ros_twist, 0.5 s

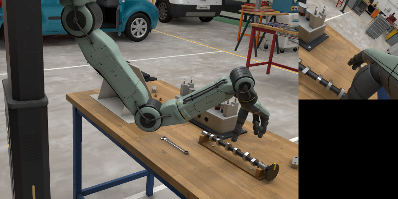R 640 -270 983, -6 -1 -100, 98 18 -6, 115, tips 19 -13 148, 31 125 149, 8 121 150, -13 48 80. Base. Camera -233 -1195 1549, 41 84 -35, 91 -42 7

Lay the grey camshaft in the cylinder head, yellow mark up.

twist: {linear: {x: -0.010, y: 0.001, z: -0.045}, angular: {x: -0.02, y: 0.03, z: 0.00}}
gripper: {position: 0.094}
thumb: {thumb_x: 0.000, thumb_y: 0.024, thumb_z: 0.002}
index: {index_x: 0.000, index_y: -0.031, index_z: 0.002}
middle: {middle_x: 0.000, middle_y: -0.032, middle_z: 0.000}
ring: {ring_x: 0.000, ring_y: 0.000, ring_z: 0.000}
cmd_vel: {linear: {x: 0.000, y: 0.000}, angular: {z: 0.000}}
